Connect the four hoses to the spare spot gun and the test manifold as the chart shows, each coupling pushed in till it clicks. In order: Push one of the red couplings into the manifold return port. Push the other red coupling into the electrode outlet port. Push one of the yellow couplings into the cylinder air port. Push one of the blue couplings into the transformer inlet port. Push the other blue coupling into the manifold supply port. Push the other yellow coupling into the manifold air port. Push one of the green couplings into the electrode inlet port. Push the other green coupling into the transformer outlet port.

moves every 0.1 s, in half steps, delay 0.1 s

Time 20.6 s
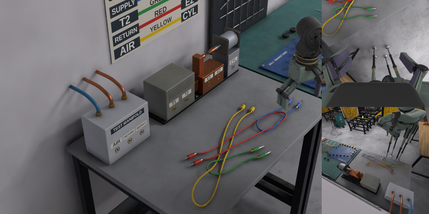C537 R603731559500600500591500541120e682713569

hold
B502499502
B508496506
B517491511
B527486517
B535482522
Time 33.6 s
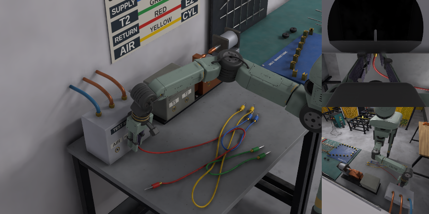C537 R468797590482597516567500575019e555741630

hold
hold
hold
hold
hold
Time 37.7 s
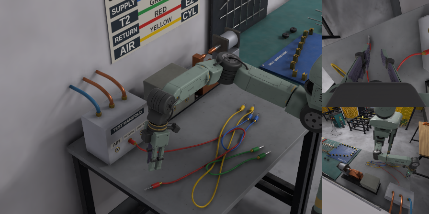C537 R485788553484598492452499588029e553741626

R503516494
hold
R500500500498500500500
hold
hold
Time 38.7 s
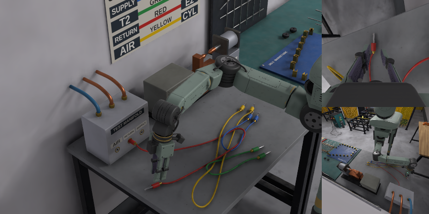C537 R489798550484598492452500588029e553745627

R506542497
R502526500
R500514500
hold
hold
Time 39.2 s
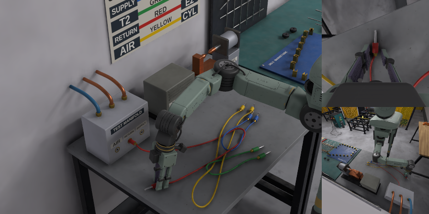C537 R490806549484598492453500588029e552750628

R500500500500500500471
hold
hold
hold
hold
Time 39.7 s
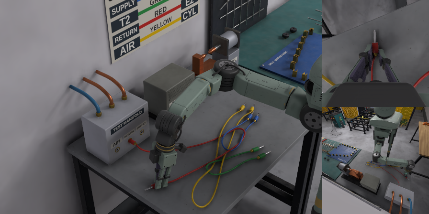C537 R490806549484598492453500588016e552750628

hold
hold
hold
R500498500
R500490500
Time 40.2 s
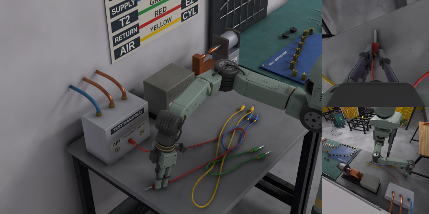C537 R490806549484598492453500588015e552750628

R500478500
R500456500
R500438500
R500430500
R500432500
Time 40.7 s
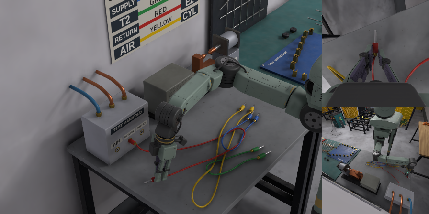C537 R490796549484598491453500588015e553746628

R500456500
hold
hold
hold
R512490517500504500500
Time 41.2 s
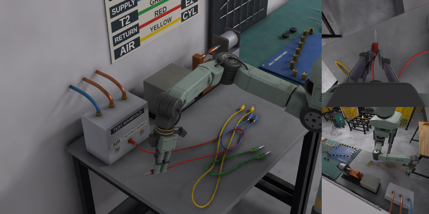C537 R490789549484598492453500588015e553742626

R526480538500508500500
R542466560500514500500
R551460574500516500500
R558456581500520500500
R560458587500522498500
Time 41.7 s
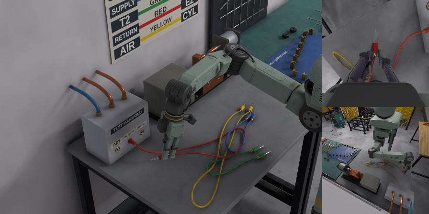C537 R499782562482598493463500593015e561738637

R560464587500524498500
R560468589500524498500
R563476591500524498500
R563480591502524498500
R563486593502526498500
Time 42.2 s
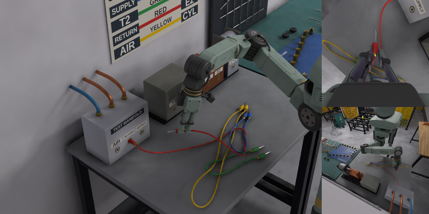C537 R514773585481598496483500599015e580734654

R563490591500528498500
R563494593500528498500
R563494591500528498500
R563498593500528498500
R565500594500528498500
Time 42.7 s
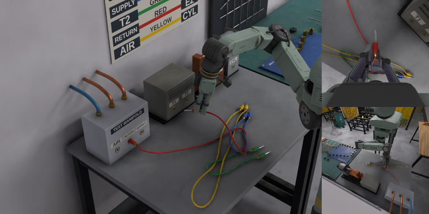C537 R530771609481598501508501600015e604735666

R565502592502526498500
R563506591502526498500
R563508591502528498500e605506506
R563512591500528498500e614492495
R565516590500526498500e606500490
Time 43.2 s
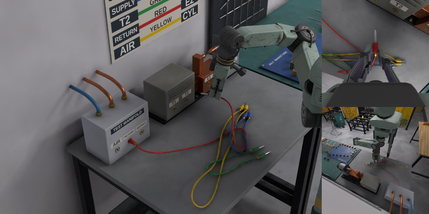C537 R547772634482598506533501595015e631739672

R562520589500526500500
R560526589502526500500
R560532585502524498500
R560542585502522498500
R558548585500522500500
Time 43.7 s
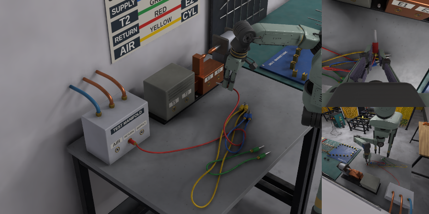C537 R563779657484598509553500585015e655744670

R552552582500522500500
R546556584500520500500
R526554586502514500500
R504548584502510500500
R480536566
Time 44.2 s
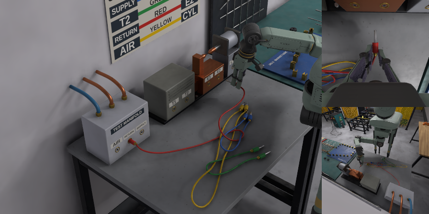C537 R573793679485598511566501575015e669755666

R468522547
R474508524
hold
hold
hold
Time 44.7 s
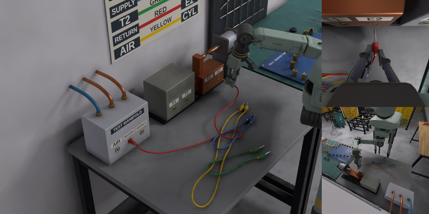C537 R568797687486598512567501574015e664757668

hold
hold
R494496503500500498500
R489492507
R489494509
R489498509
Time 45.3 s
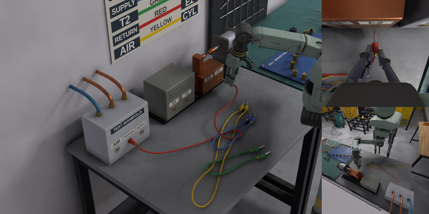C537 R567796688487598512567500574015e663756669

R491500509
R487500511
R485500513
R482502518502500500500
R478502520502500502500
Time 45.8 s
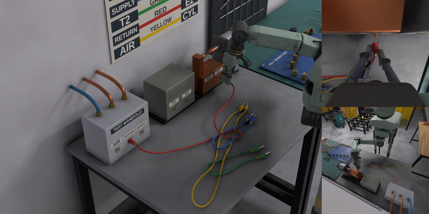C537 R564796691487598512568500574014e659756670

R474502523504500504500
R478502520
R476502522505500506500
R482502518
hold
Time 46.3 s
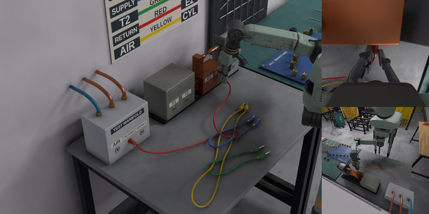C537 R560796694486598513567500574015e656755671

R494500505
R498500500502500502500
R500500498500500500500
R502500498
hold
hold
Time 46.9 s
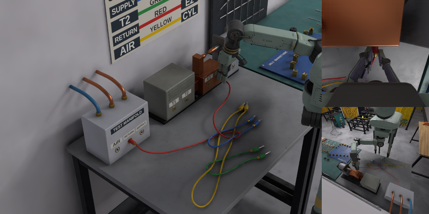C537 R560796694486598513567500574014e655755671

R502500498498500498515
hold
R500500498500500500500
hold
hold
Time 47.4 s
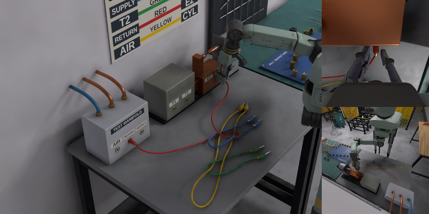C537 R560796694486598513567500574030e655755671

hold
R504488498
R509468491
R517454484500506500500
R524452478500520500500
R533458469500536500500
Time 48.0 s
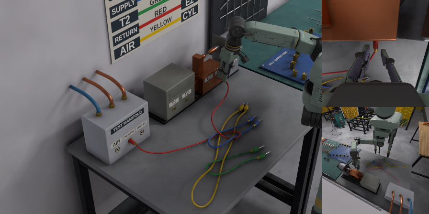C537 R562790692487598513569500573030e657752670

R540464456498552498500
R535474443498562498500e524444480
R524484432498568498500e516426476
R515492424498570500500e500432480
R507498425498572500500
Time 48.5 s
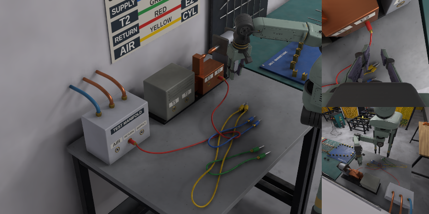C537 R570782680494598517594500534030e663739666

R501502424498572500500e474470498
R499506420498572498500e468476503
R501516426498566500500
R504528435498560500500
R506538451498544500500
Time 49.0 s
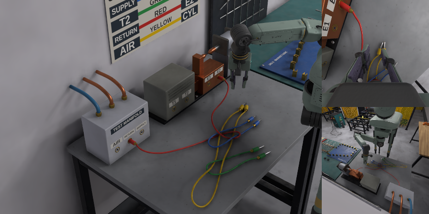C537 R571783660505598517596500473030e657730664

R505542465498526500500
R502532480498514500500
R501516492
hold
hold
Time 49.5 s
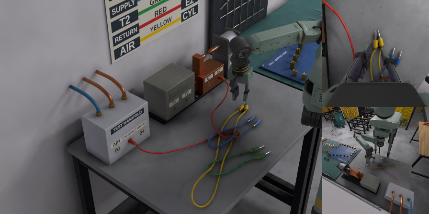C537 R572791652509598515587500451030e655729665

hold
R485506487500498500494
R470518475502498500500
R459540466e442514521
R461558469e440544530
